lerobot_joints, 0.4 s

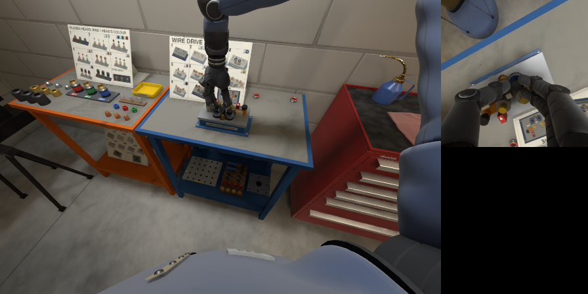R joints 120 23 -113 110 -71 22 134, 703 -37 111, 0 0 -100, 76 65 0, 17, tips 0 -20 175, 15 16 177, -15 22 178. Torso joints 605. Base. Camera 133 -9 535, 63 -4 -77, -7 -100 0
{"j1.pos": 119.9, "j2.pos": 23.1, "j3.pos": -113.3, "j4.pos": 109.5, "j5.pos": -70.6, "j6.pos": 22.1, "j7.pos": 133.9, "grip.pos": 11, "thumb_x.pos": 0.0, "thumb_y.pos": -20.0, "thumb_z.pos": 175.1, "index_x.pos": 15.2, "index_y.pos": 15.9, "index_z.pos": 176.8, "middle_x.pos": -15.2, "middle_y.pos": 22.4, "middle_z.pos": 177.8, "t1.pos": 604.8, "forward.pos": 0.0, "left.pos": 0.0, "turn_left.pos": 0.0}

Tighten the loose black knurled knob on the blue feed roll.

{"j1.pos": 126.2, "j2.pos": 24.1, "j3.pos": -115.2, "j4.pos": 108.5, "j5.pos": -70.9, "j6.pos": 28.0, "j7.pos": 131.2, "grip.pos": 30, "thumb_x.pos": 0.0, "thumb_y.pos": -38.7, "thumb_z.pos": 176.1, "index_x.pos": 15.2, "index_y.pos": 37.1, "index_z.pos": 177.3, "middle_x.pos": -15.2, "middle_y.pos": 37.5, "middle_z.pos": 177.8, "t1.pos": 605.1, "forward.pos": 0.1, "left.pos": -0.1, "turn_left.pos": 0.0}
